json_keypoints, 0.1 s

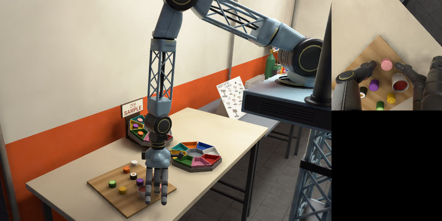R 432 379 38, -2 2 -100, -60 80 3, 48, tips 0 -39 176, 30 121 160, 0 32 177, -30 124 158. Camera -190 1100 717, 59 -73 -34, -77 -64 1
{"arm": {"points": [434.4, 377.4, 158.0, 452.3, 352.2, 37.2, 411.3, 406.2, 39.0], "thumb": [0.0, -38.9, 175.8], "index": [30.3, 121.1, 160.3], "middle": [0.0, 32.2, 177.3], "ring": [-30.3, 123.6, 158.0]}}

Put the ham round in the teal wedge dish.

{"arm": {"points": [434.3, 377.6, 158.2, 452.0, 352.7, 37.4, 411.4, 406.2, 39.1], "thumb": [0.0, -37.3, 175.7], "index": [30.3, 123.8, 157.5], "middle": [0.0, 34.3, 178.2], "ring": [-30.3, 124.9, 156.8]}}
